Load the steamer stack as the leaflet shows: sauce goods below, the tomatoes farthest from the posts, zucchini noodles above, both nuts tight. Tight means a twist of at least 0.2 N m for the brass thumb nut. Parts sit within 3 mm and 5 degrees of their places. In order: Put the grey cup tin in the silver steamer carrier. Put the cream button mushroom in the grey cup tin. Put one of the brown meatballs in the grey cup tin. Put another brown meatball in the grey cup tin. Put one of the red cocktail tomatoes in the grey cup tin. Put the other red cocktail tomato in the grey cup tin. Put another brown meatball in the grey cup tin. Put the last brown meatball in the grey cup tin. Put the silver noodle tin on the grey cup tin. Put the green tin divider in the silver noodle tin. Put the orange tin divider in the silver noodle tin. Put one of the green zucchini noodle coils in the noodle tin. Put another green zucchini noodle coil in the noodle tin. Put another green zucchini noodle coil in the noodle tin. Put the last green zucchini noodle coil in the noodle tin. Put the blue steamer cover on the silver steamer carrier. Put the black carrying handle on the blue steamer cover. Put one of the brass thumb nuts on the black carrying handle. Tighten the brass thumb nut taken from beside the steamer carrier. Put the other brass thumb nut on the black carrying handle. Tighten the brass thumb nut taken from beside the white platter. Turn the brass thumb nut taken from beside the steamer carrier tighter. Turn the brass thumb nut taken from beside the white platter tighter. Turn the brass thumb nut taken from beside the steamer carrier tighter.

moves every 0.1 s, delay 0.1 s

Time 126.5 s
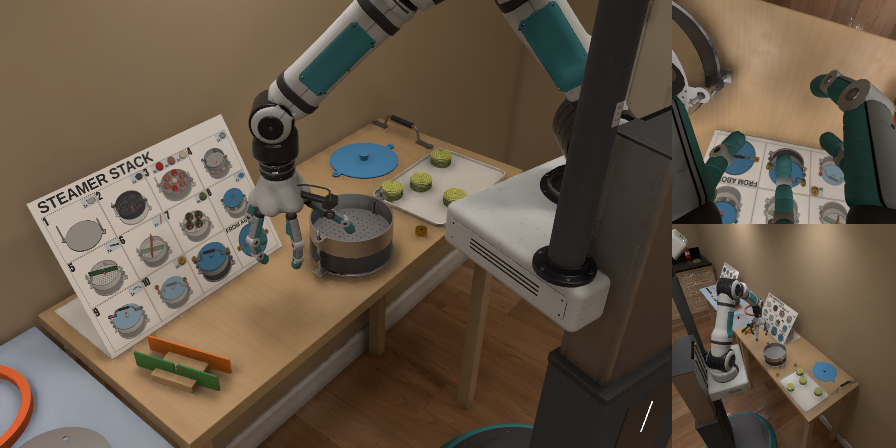C537 R471694483501600500401501490122t500381627i547485651m526536649r475535649l454485651e551568485

R468501457500514501500i494502500m497495500r504495499l506502500
R467504457500514501500i494502500m496495500r504495499l506502500
R468507458499514501500i494502500m496495500r503495500l506502500
R468510459499514500500i494502500m496495499r503495500l506502500
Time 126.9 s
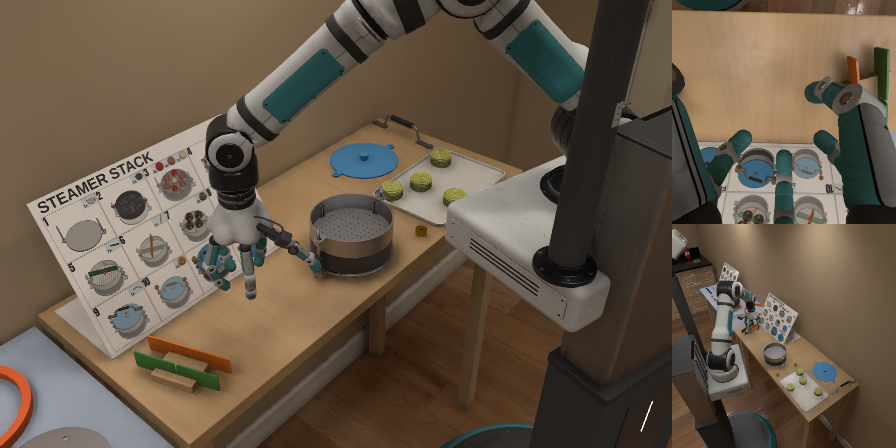C537 R457696464500600500401500511112t500381627i540487651m522531649r479529648l461487651e541577477

R469515460500513501500i494502500m496494499r503495500l507502500
R471519462500512501500i494502500m496494499r504495499l507502499
R475521466499510501500i493502499m496495499r504494499l507502499
R478522471499509501500i493502499m496495499r504495499l507503499
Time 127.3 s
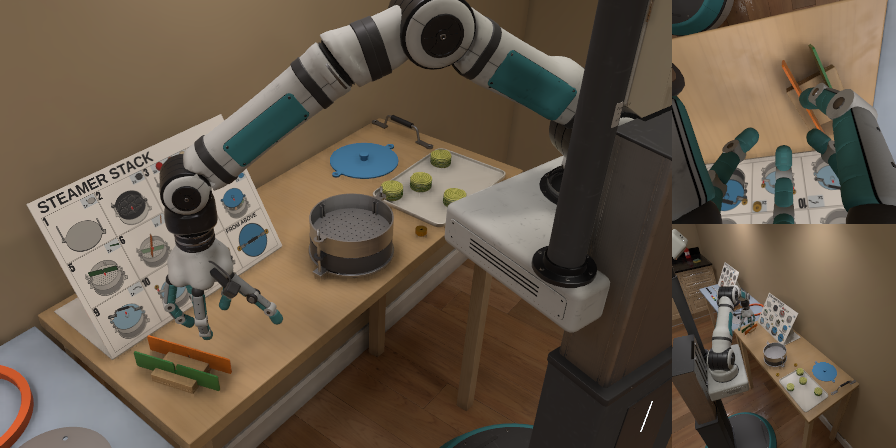C537 R443704447501600500404501530103t500381627i533489651m517524648r483523648l469490650e530592469

R483521477500507501500i493502499m497496499l507502499
R487518483500504501500i493502499l507502498
R492514489i493502498l507502498
R496510494i493502498l507502498
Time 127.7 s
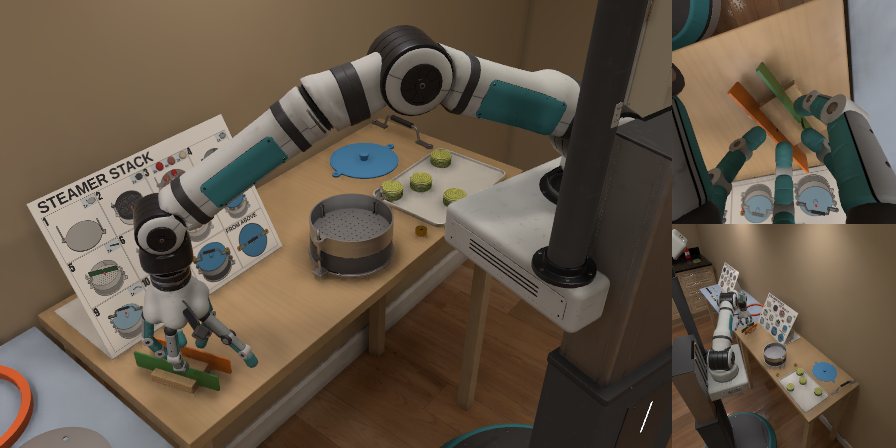C537 R437713439501600501407500536097t500381627i525492649m515521647r485520647l477492649e525604464

R499505498i493502499l506502499
Ri494502499m500499500l506502499
R501498500i494502499l504502499
hold
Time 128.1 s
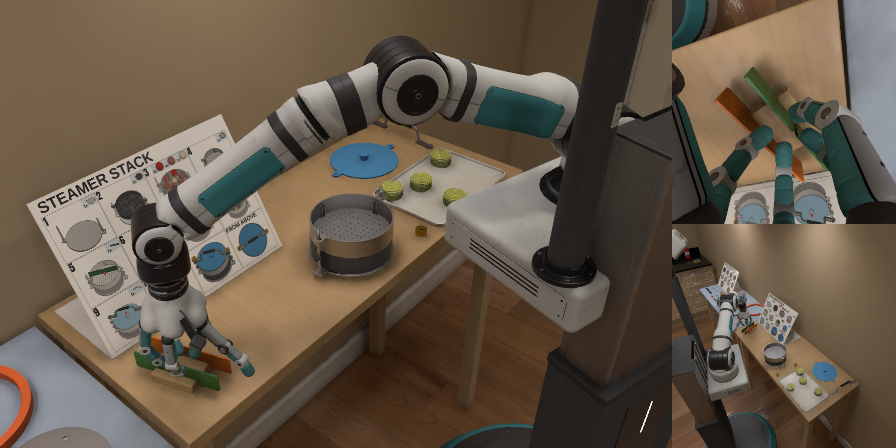C537 R436714438500600500407500536096t500381627i518494648m515520647r486520647l483494647e525606464

Ri497501499
hold
R502502501
R502506501
R502509501
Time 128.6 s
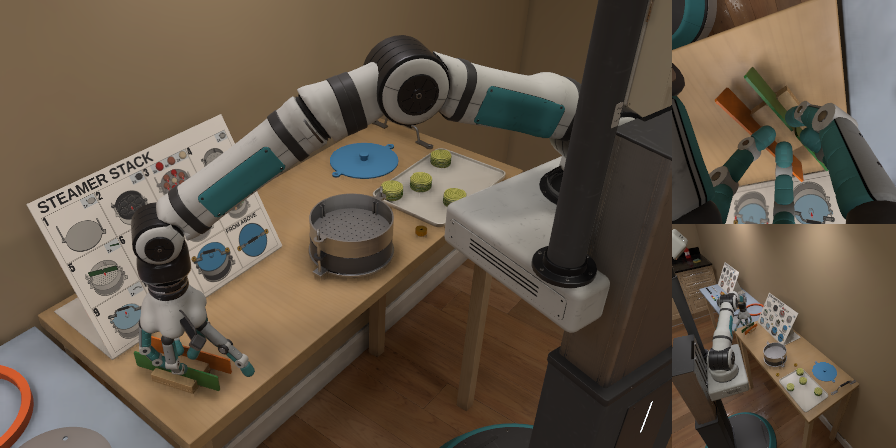C537 R436715439500600500407500536096t500381627i515495647m515520647r486520647l484495647e524606464

R502510500
R502509500
R501506500
R501503500
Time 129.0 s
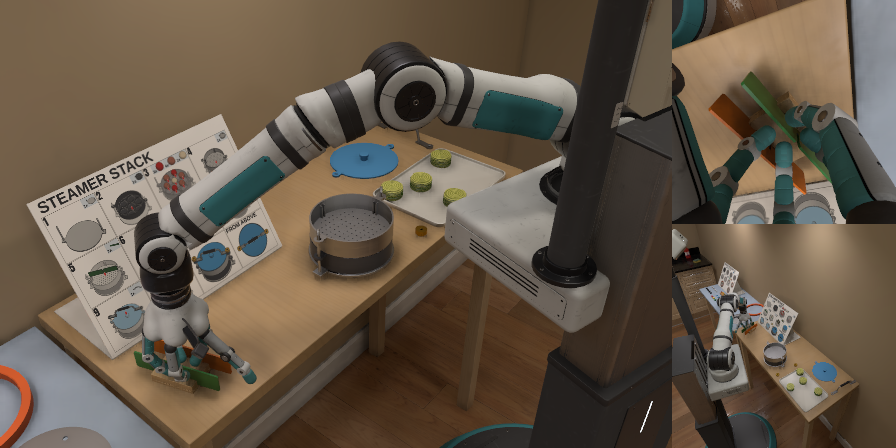C537 R437720439500600500407500536096t500381627i515495647m515520647r486520647l484495647e524608463

hold
hold
hold
Ri493503498m496495500r504495500l507502498
hold
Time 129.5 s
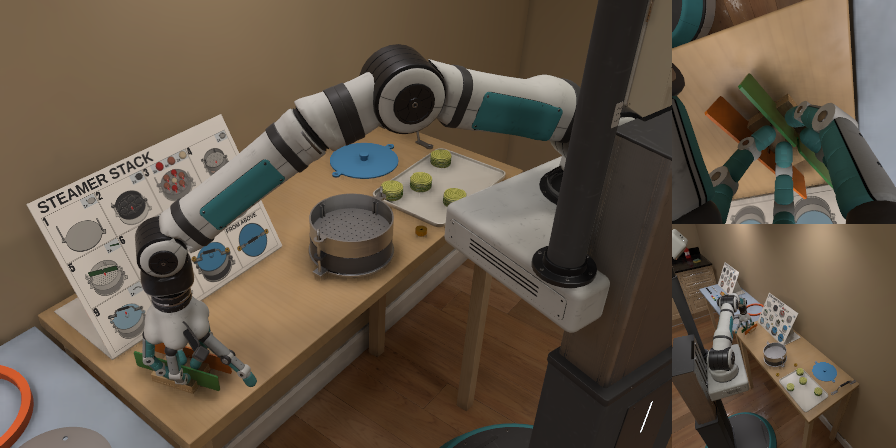C537 R437720439500600500407500536095t500381627i514495647m514519647r486519647l485496647e523609463

Ri493503498l507502498
Ri492503497m496495500r503495500l508502497
Ri493502497m496495500r503495500l507502497
Ri491502496r503495500l508502497
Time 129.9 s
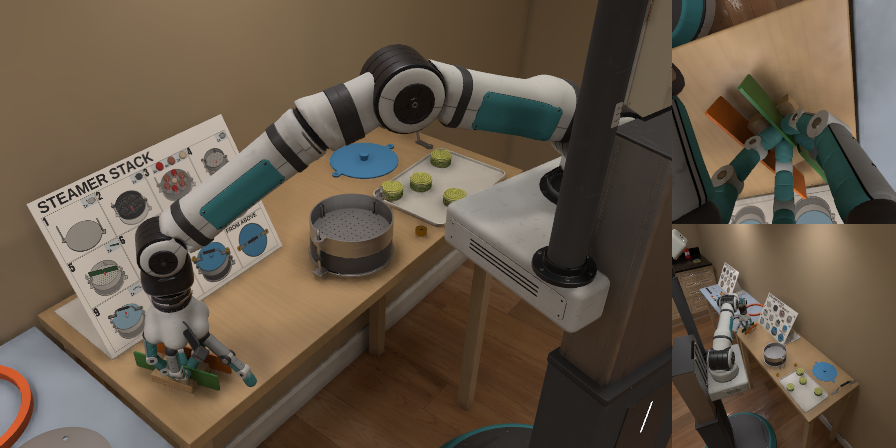C537 R437720439500600500407500536085t500381627i508498645m510513647r490513647l492498645e523609463

Ri490502495m497495500r504495500l508502497
Ri489502494m497495499r504495499l509502496
Ri488502492m496495499r504495499l511502494
Rm496495498r505494498l512502492
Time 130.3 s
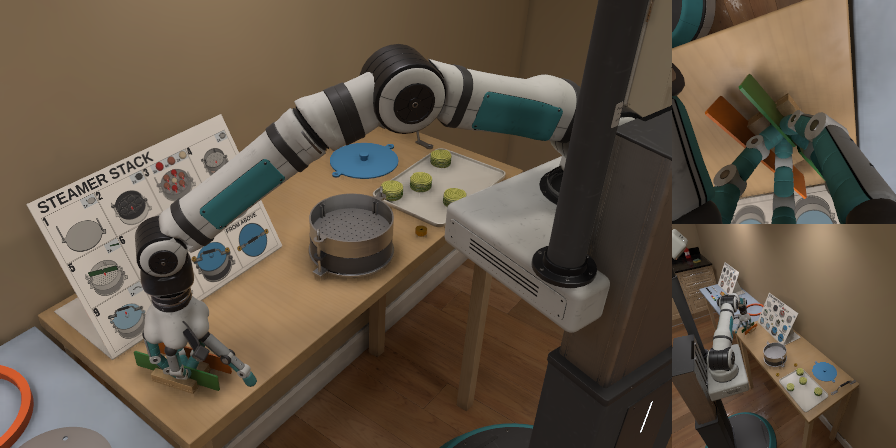C537 R437720439500600500407500536082t500381627i507498646m508511648r492511649l493497646e523609463

Ri488502492m496495498r506494497
hold
R501498501
R502494502
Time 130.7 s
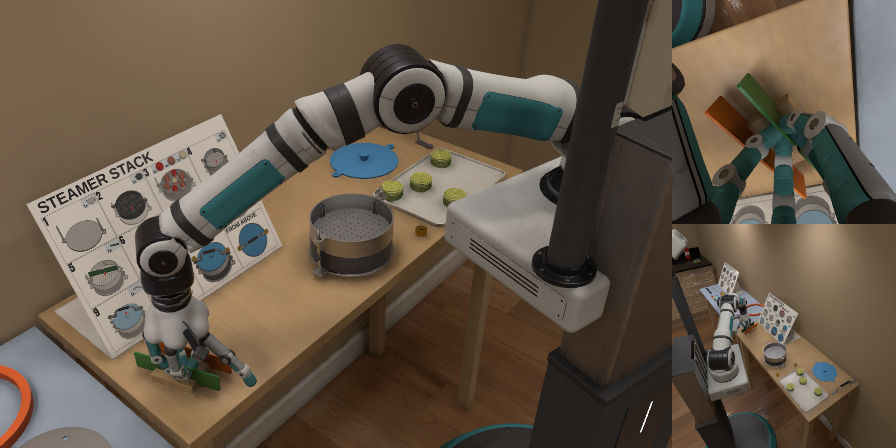C537 R437720439500600500407500536080t500381627i507497646m508510649r492509649l493496646e523608463

R503488503
R506481506500499500500
R510475510500497500500
R514468516500494500500
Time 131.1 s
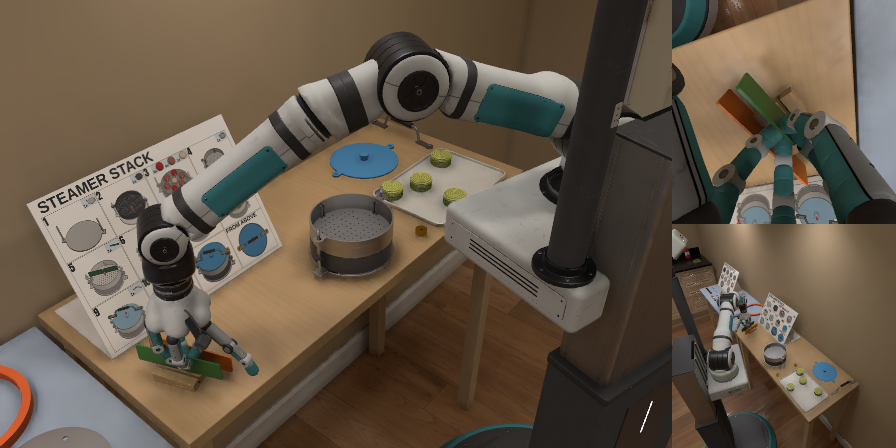C537 R439713441500600500406500534080t500381627i507497646m508510649r492509649l493496646e526601465

R518464520500491500500
R520463524500489500500
R521464526500487499500
R523467527500486499500
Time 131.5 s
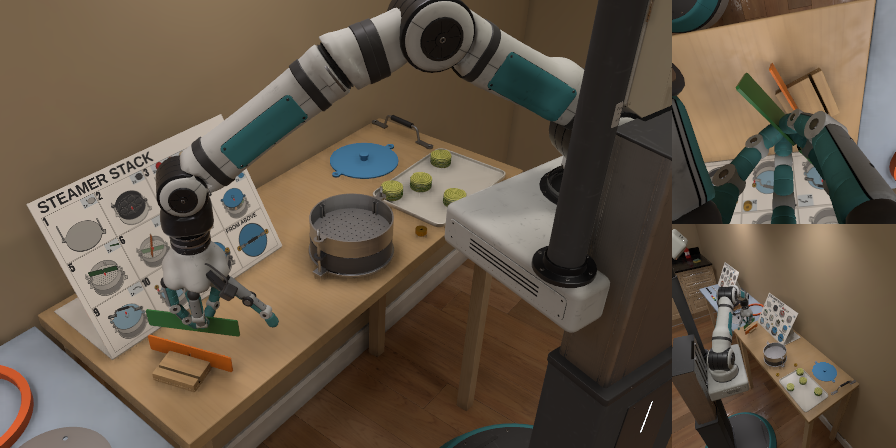C537 R447697451499600500402499518080t500381627i507497646m508510649r492509649l493496646e535585471

R524470529500486499500
R527475532500486500500
R529479535501486500500
R531483538501484499500
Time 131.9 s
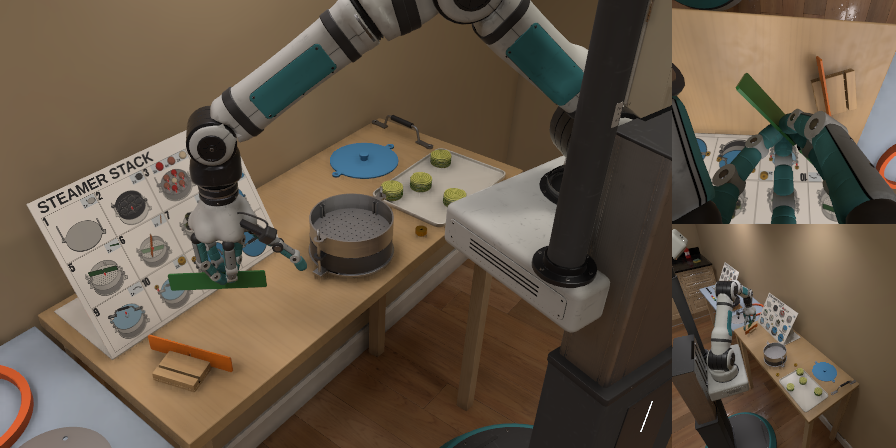C537 R458686465499600500400499497080t500381627i507497646m508510649r492509649l493496646e546572478

R533487540500483499500
R534491542500483499500
R534495542501483500500
R535498542501483500500
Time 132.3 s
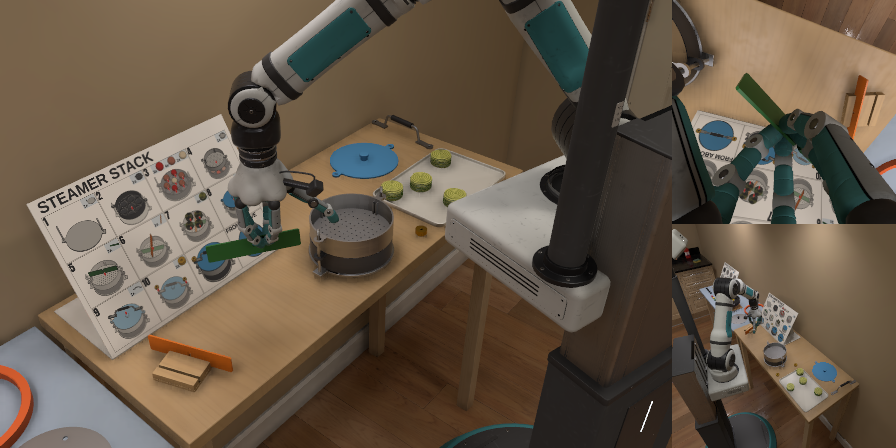C537 R472683484499600499404499471080t500381627i507497646m508510649r492509649l493496646e558563486

R535499542500483500500
R535501542500483499500
R535503542501484499500
R534504542501484500500
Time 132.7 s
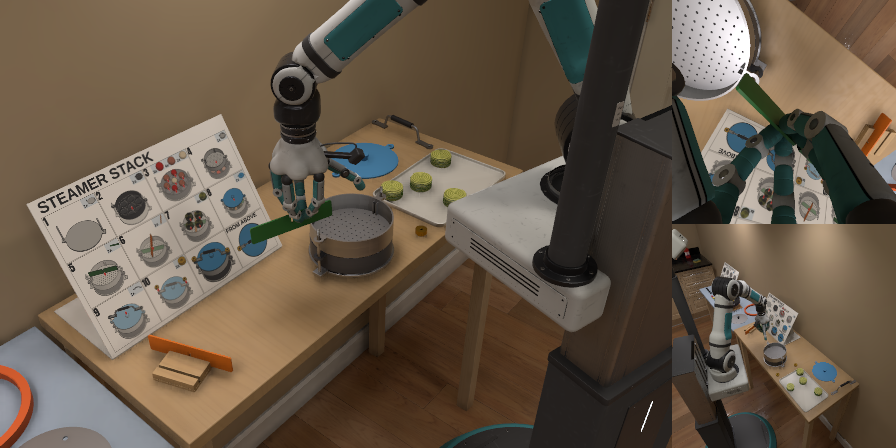C537 R487683503500600499415499447080t500381627i507497646m508509649r492509649l493496646e567559492

R534506541501484500500
R533508540501486500500
R531510537501488499500
R527513532501489499500
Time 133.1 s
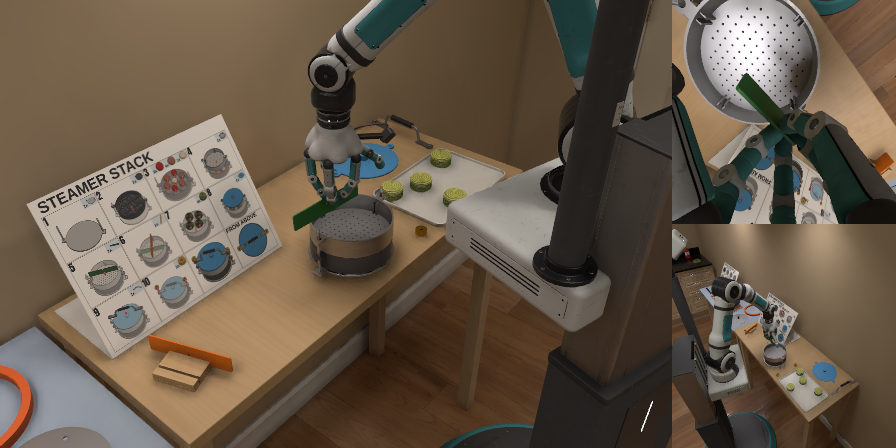C537 R501687520500600499428499430080t500381627i507497646m508509649r492509649l493496646e573557497

R522514527500491500500
R517514520500495500500
R514514514
R509512508
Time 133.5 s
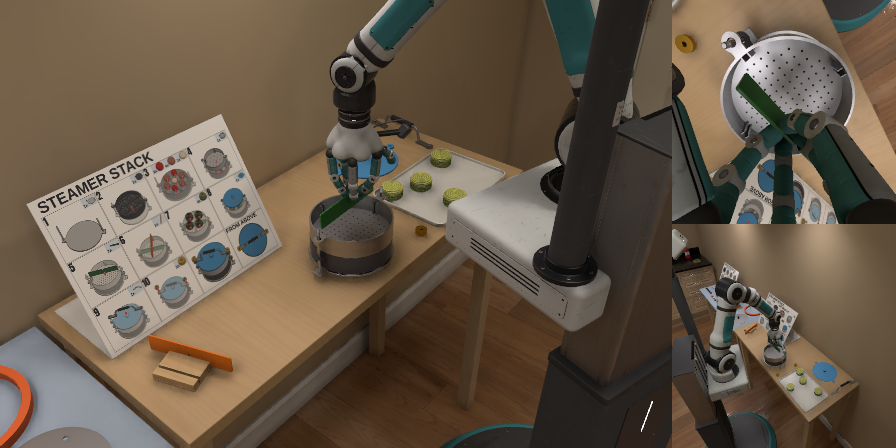C537 R508694530500600499435499424080t500381627i507497646m508509649r492509649l493496646e572558501

R504509504501500500500
R502505501
hold
hold
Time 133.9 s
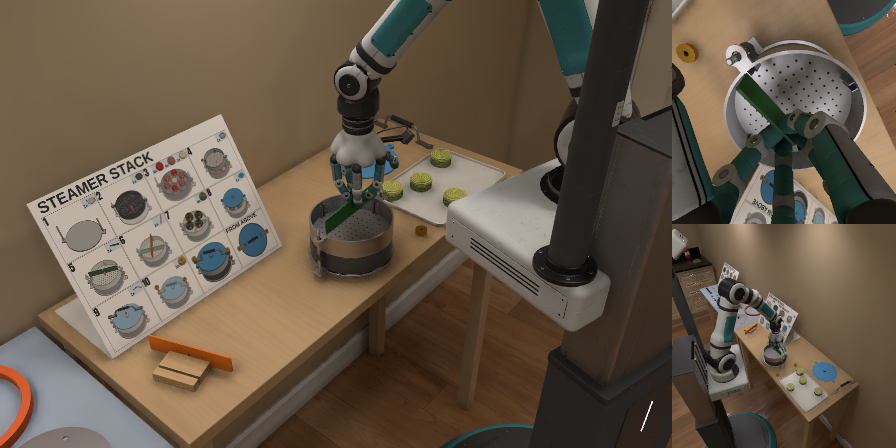C537 R509697531500600500435500424080t500381627i507497646m508509649r492509649l493496646e571558502

hold
R502500501498501502500
R502502502496502503500
R502503501
R501503500
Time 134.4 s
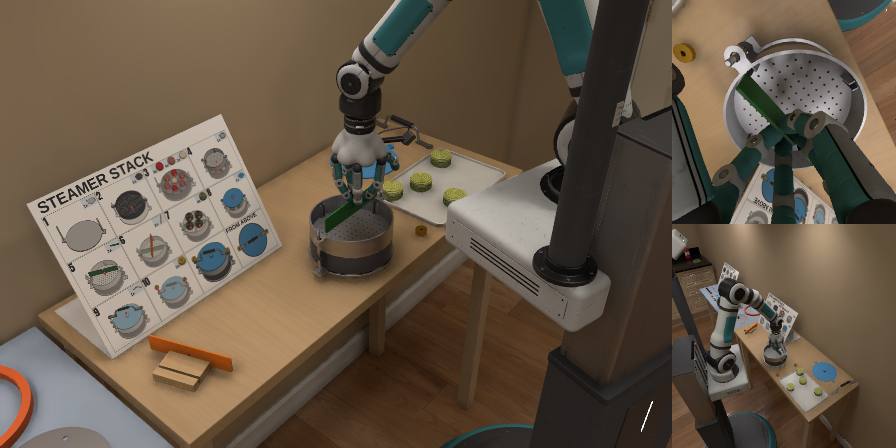C537 R509698531498600496434496425080t500381627i507497646m508509649r492509649l493496646e571559503

R501504499
R501505500
R502505500
R502505500
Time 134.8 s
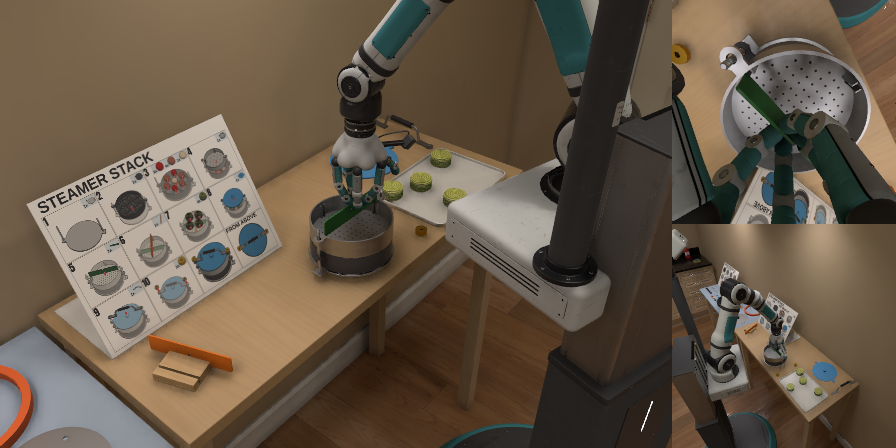C537 R509700531498600496434496425080t500381627i507497646m508509649r492509649l493496646e569560504

R502506500
R501508499
R501510499
R501511500
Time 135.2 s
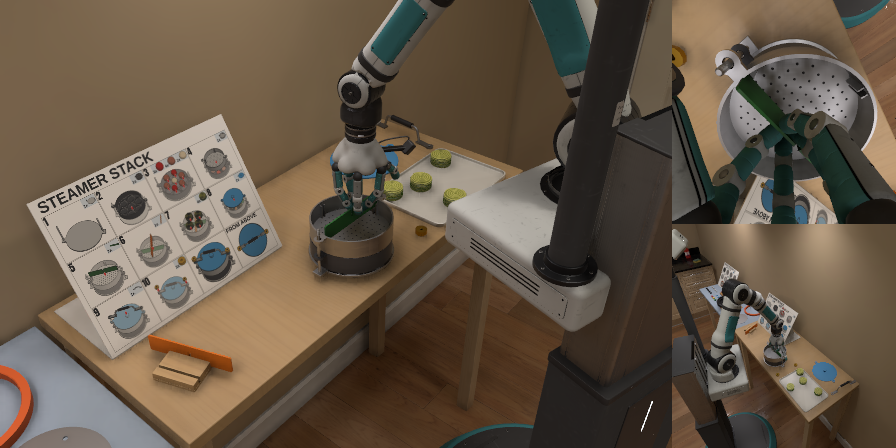C537 R509703531498600496434496425080t500381627i507497646m508509649r492509649l493496646e566561505

R502509500
R502507500
hold
hold
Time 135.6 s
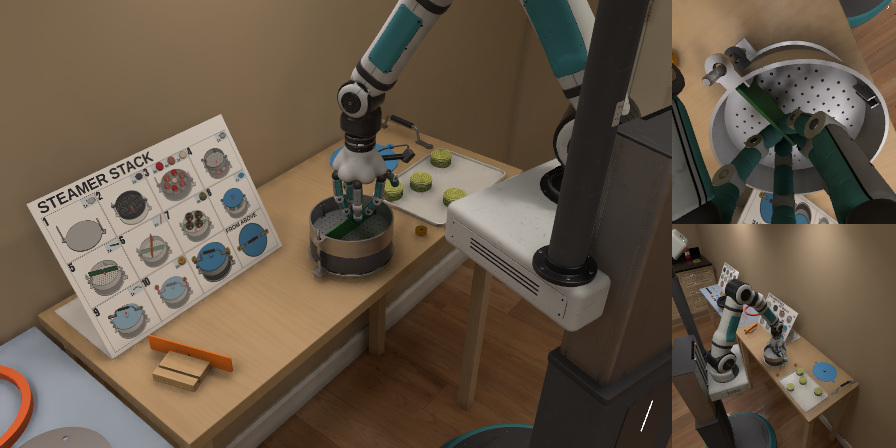C537 R509708531498600496434496425080t500381627i507497645m508509649r492509649l493496645e564562506

hold
Ri506498501m503505501r497505501l494498501
hold
Rm503505500r497505500
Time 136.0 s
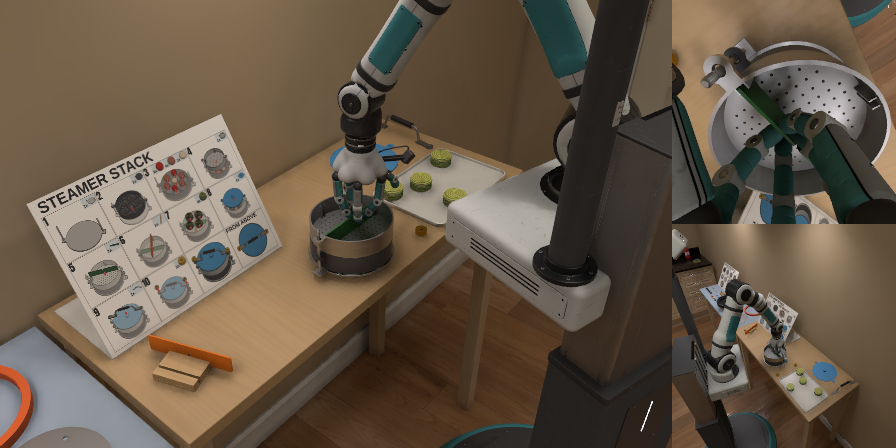C537 R509707531498600496434496425082t500381627i509496645m509511649r491511649l491496646e564562506

Ri506498500m503505500r497505500l494498500
Rm503505500r497505500
Ri503500500m503505500r497505500l497500500
Rm503505500r497505500
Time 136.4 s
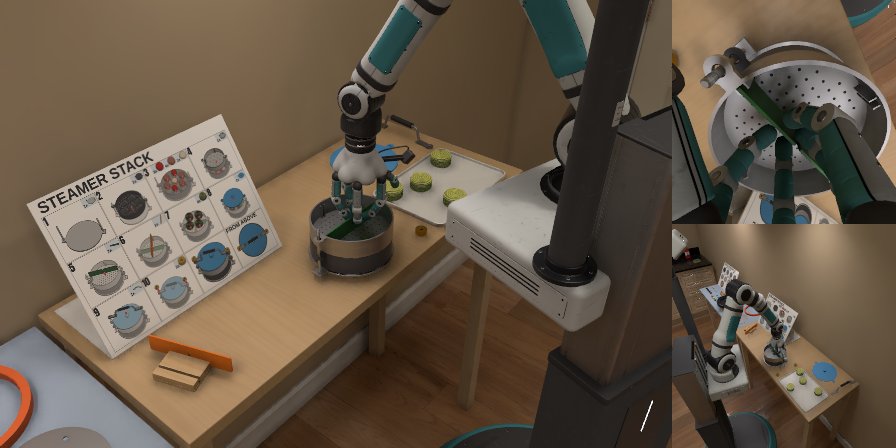C537 R509708531498600496434496425091t500381627i515494646m513517649r488516649l485494646e564562506

Rr497505500l500501501
Rm501502499r498503499
Rm500501498r499501498
Rm500500498r500499498
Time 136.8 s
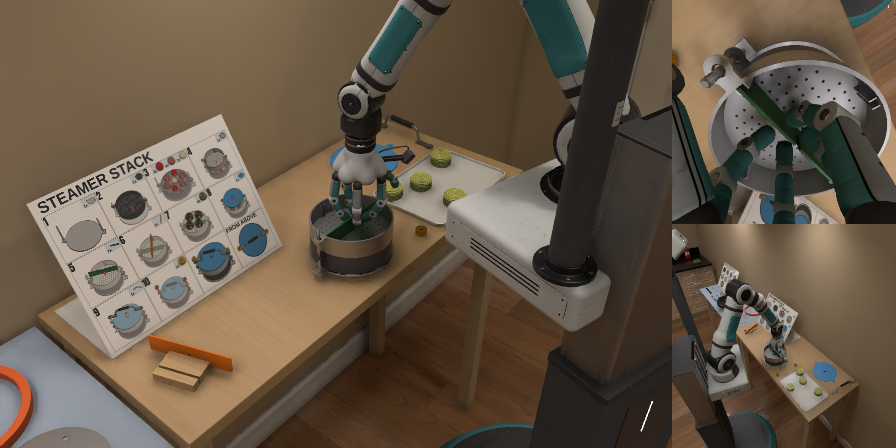C537 R509707531498600496434496425097t500381627i516495646m515520648r485521648l485495647e564562506

hold
R501498499
R499493497
R496486494500499500500
R491481488500495500500
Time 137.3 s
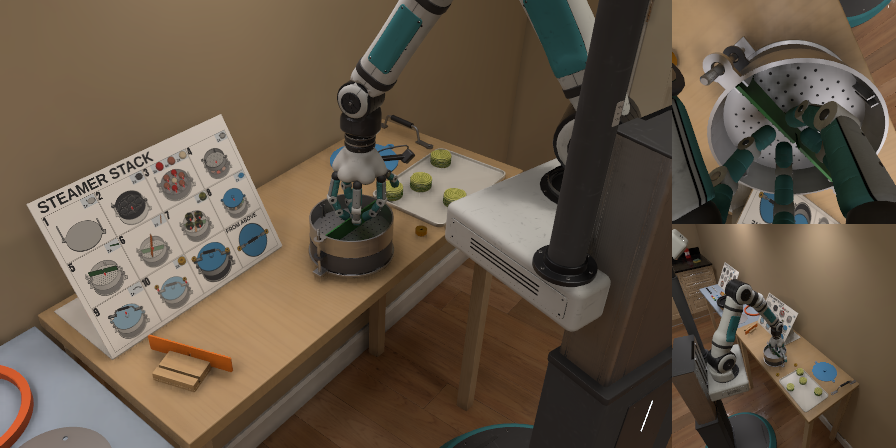C537 R508706530498600496434496425097t500381627i516495646m515520647r485520647l485495647e566561505

R485478480500490500500
R476476471500484500500
R470476464500478500500
R466479459500473500500
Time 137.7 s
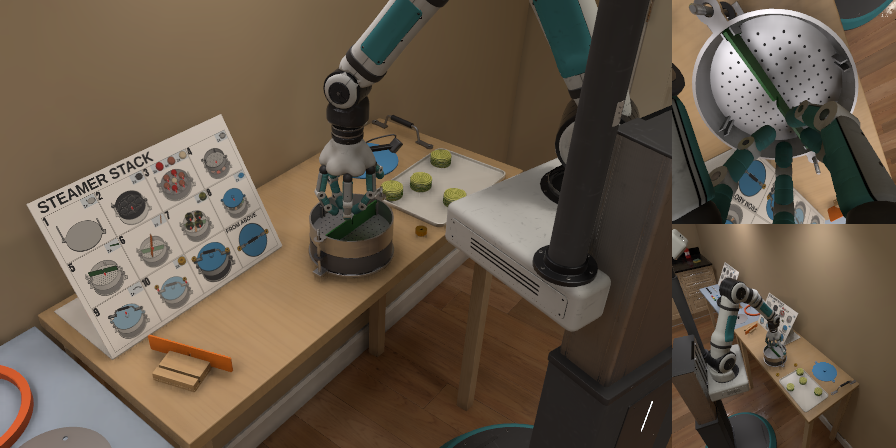C537 R500696520499600496449496414097t500381627i516495646m515520647r485520647l485495647e567560498

R464484455500470500500
R462489453500468500500
R461492453500467501500
R461496453500466501500
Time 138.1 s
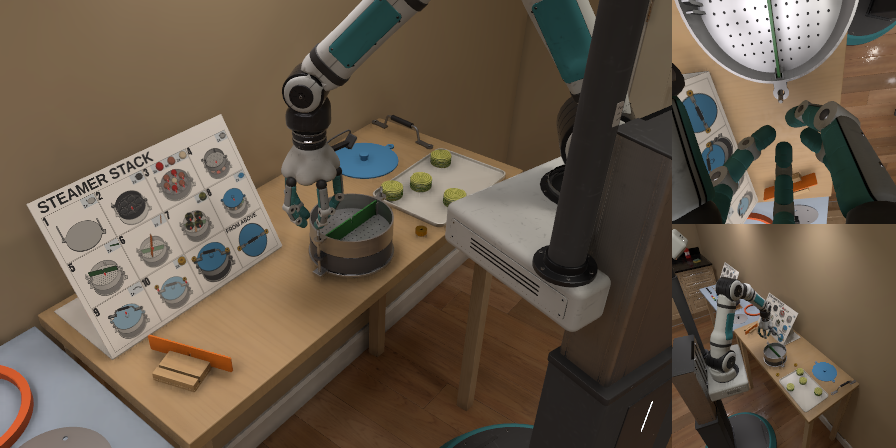C537 R483690500501600497493498400097t500381627i516495646m515520647r485520647l485495647e559563491

R461499453500466501500
R461502452500466501500
R461505453500466501500
R463511455500468501500
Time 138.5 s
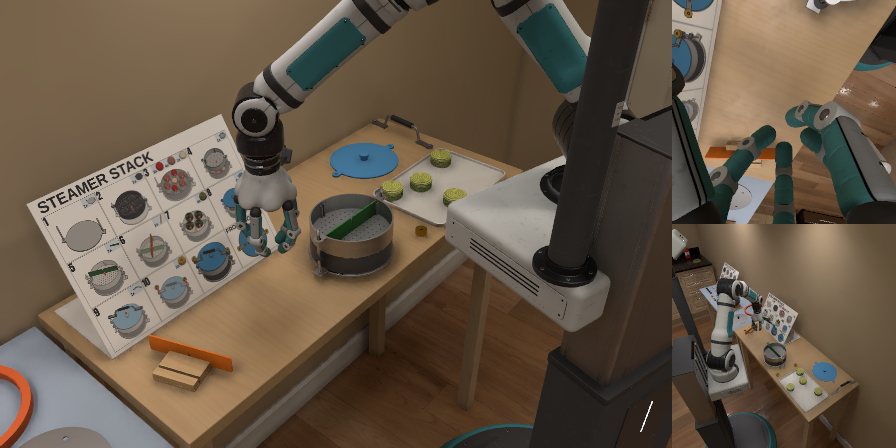C537 R465690479502600499545498410097t500381627i516495646m515520647r485520647l485495647e547571483

R466516458500470501500
R469521462500472501500
R472525466499475502500i500500501
R476527470499478502500
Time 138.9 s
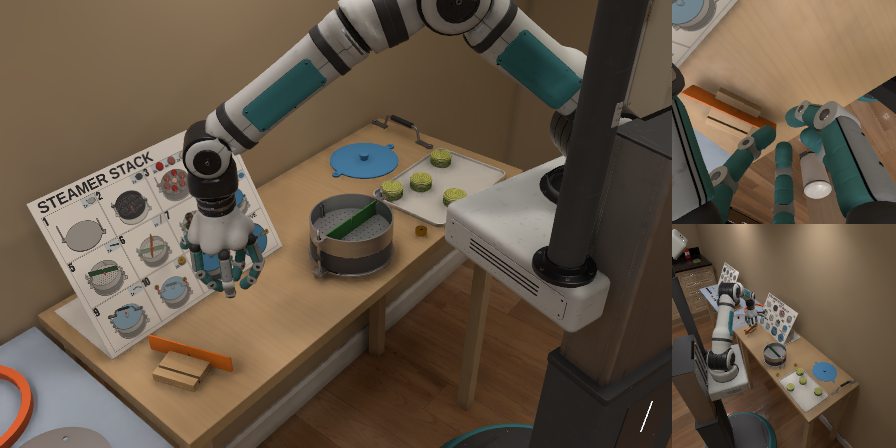C537 R450698461502600500579499439097t500381627i516495646m515520647r485520647l485495647e535585474

R479527475500481502500
R483524480500486501500
R488520485499491501500
R493516491
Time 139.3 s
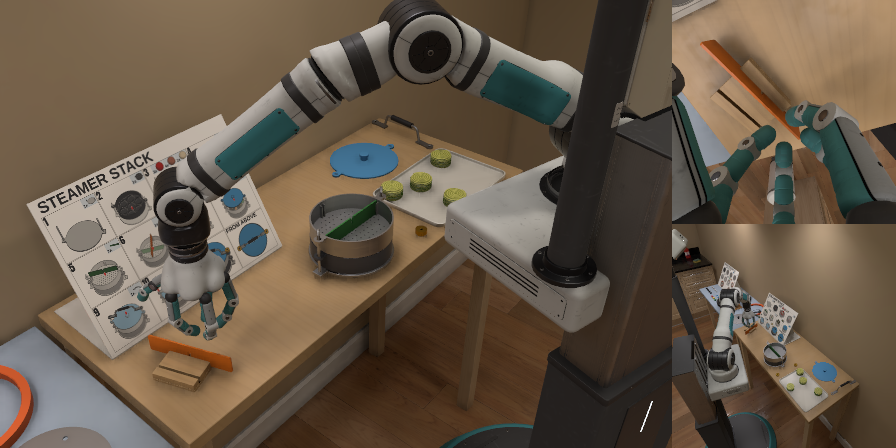C537 R441710450501600500592499462097t500381627i516495647m515520647r485520647l485495647e527597469

R497511496
R499505499500500501500
hold
R501499500
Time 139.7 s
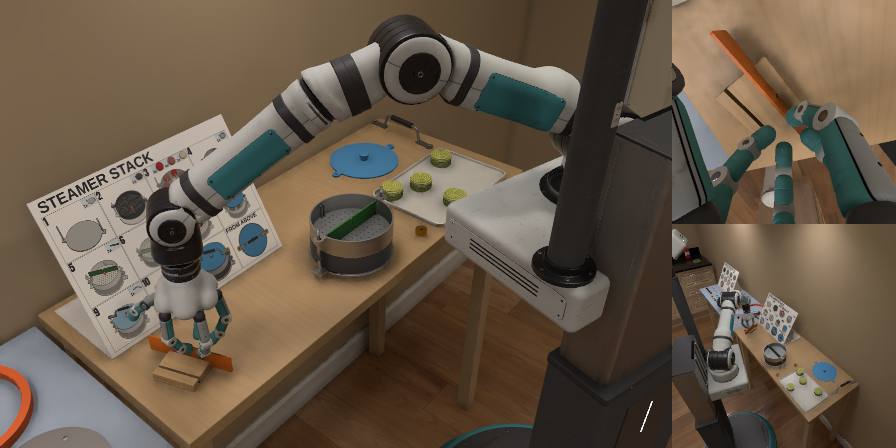C537 R439714448500600500593500464097t500381627i516495647m515520647r485520647l485495647e526600468

hold
hold
R502503502
R503508503500499500500
R503510503
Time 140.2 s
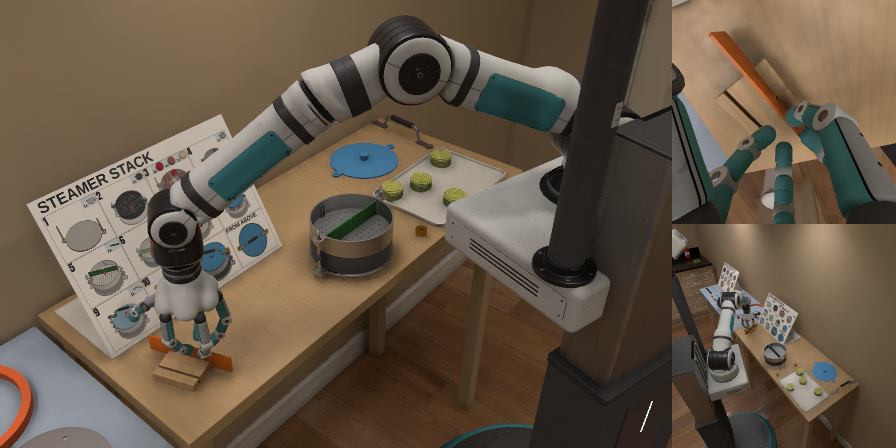C537 R440716449500600500593500464097t500381627i516495647m515520647r485520647l485495647e526601469

R502509502
R501508501
R501505500
R501502500
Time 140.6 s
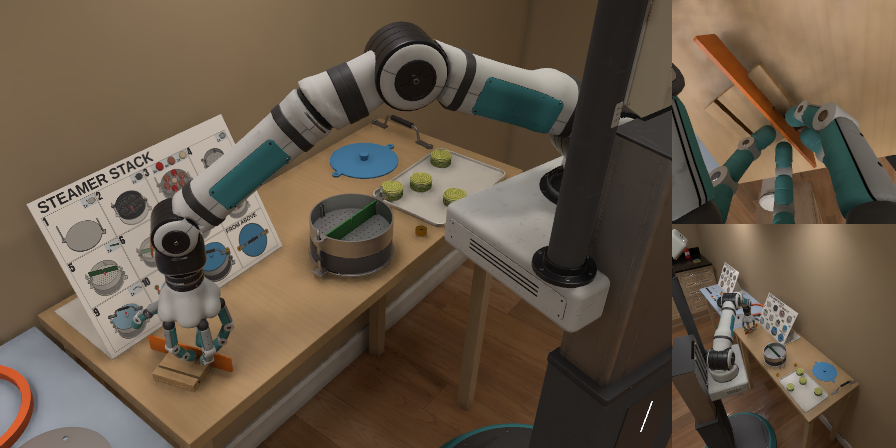C537 R440720449500600500594500465097t500381627i516495647m515520647r485520647l485495647e525603469

hold
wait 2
Ri493502499m497495501r504495501l506502499
hold
Ri493503498m496495500l507502498
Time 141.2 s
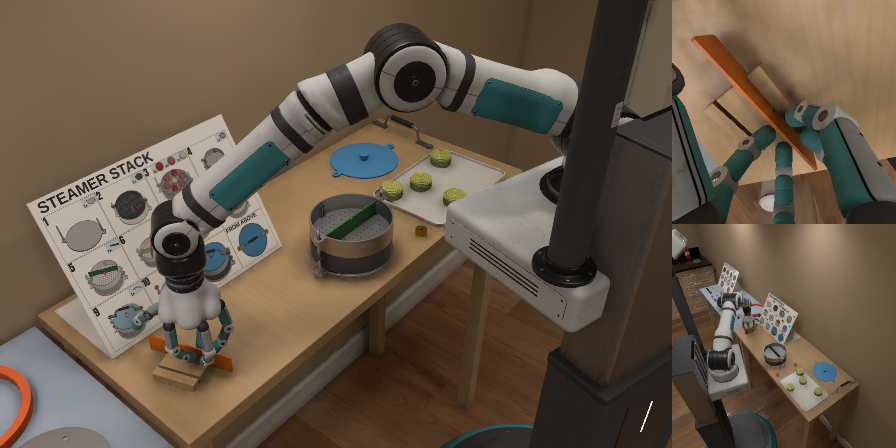C537 R440720449500600500594500465094t500381627i513495647m514519648r487518648l487496647e525603469

Ri491503496m496495500r504495500l508503497
Rm496495500r503495500l508503497
Ri492503496m496495500r503495500l508503497
Ri490503494m496495499r504495499l509502495
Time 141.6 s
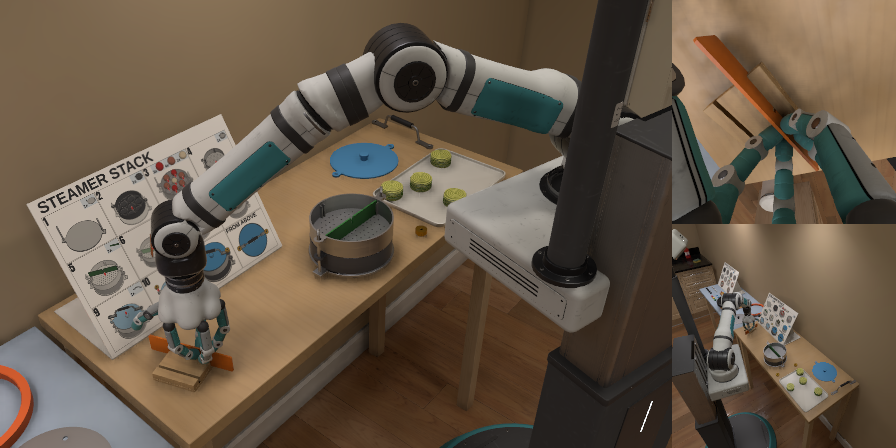C537 R440720449500600500594500465085t500381627i508498645m510513648r491513648l492498645e525603469

Rm496494498r504494498l511502493
Ri488502492m495494498l512502492
hold
Ri488502492m495494498r504494497
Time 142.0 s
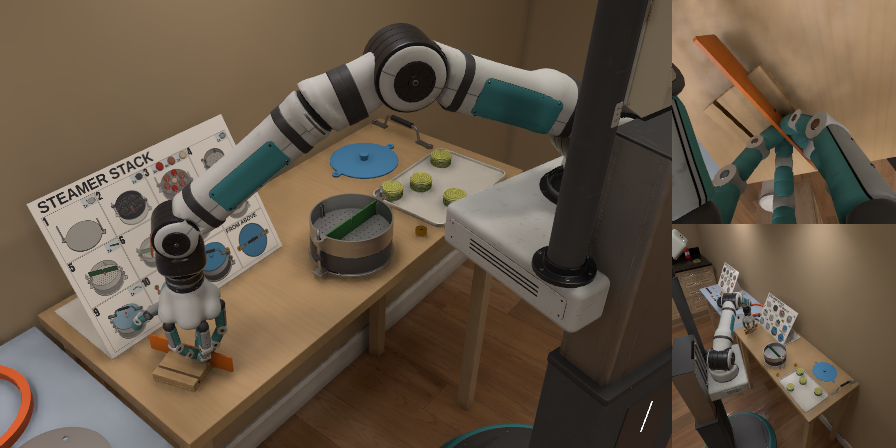C537 R440720449500600500594500465081t500381627i507497645m508510649r492510649l493497645e525603469

hold
R502498500
R502494500
R503489502
R506483505
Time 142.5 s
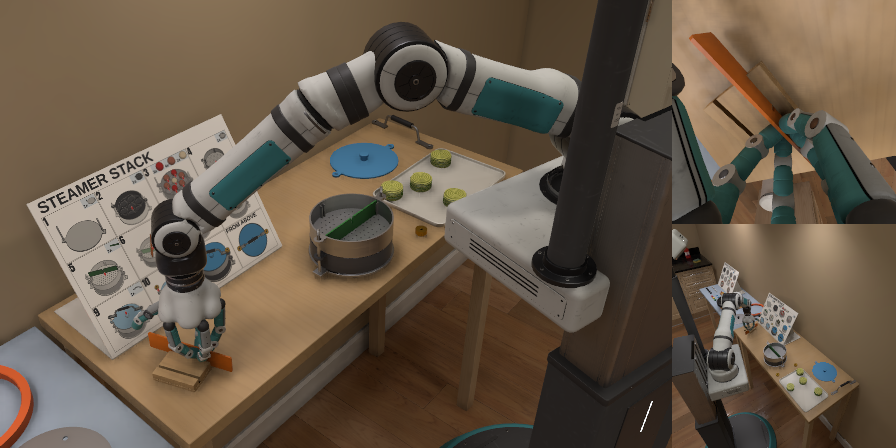C537 R440719449500600500594500465080t500381627i507496645m508509649r492509649l493496645e525601469

R509478508
R513472513500501500500
R517468517500503500500
R521465520500504500500
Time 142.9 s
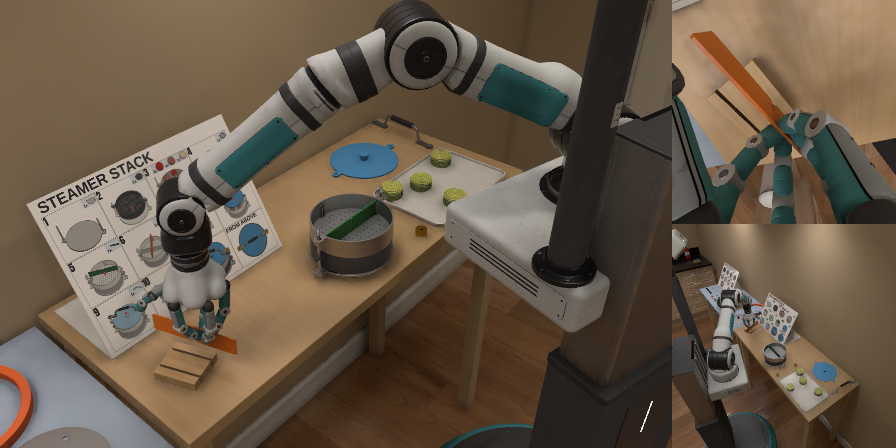C537 R444709454500600500593500463080t500381627i507496645m508509649r492509649l493496645e531590472

R523465523500504500500
R524470525500504499500
R526475526500504499500
R528479528500504499500
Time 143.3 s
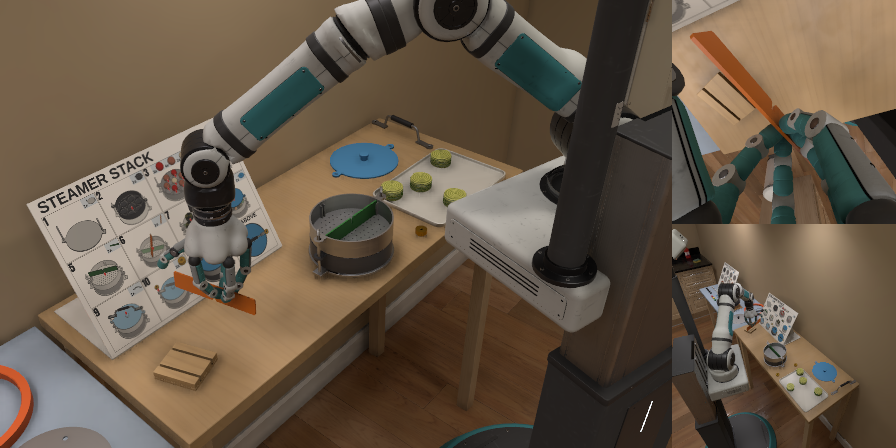C537 R454695464500600500591500458080t500381627i507496645m508509649r492509649l493496645e541576478

R530482531501505499500
R533486534501505500500
R536490536500505500500
R537494537500506499500
